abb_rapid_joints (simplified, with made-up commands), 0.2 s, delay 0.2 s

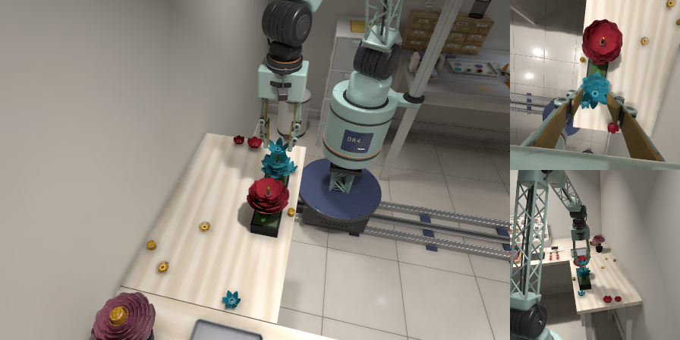R joints 29 20 115 0 44 -29, 579 -303 221, 0 0 -100, 1 -100 0, 61. Torso joints 21. Base. Camera 1278 -208 788, -69 -17 -70, -23 97 0
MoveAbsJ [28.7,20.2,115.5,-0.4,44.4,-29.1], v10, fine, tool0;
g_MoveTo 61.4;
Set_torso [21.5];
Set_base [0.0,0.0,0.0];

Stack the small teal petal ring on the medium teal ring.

MoveAbsJ [28.9,20.2,115.7,-0.4,44.1,-29.3], v10, fine, tool0;
g_MoveTo 55.1;
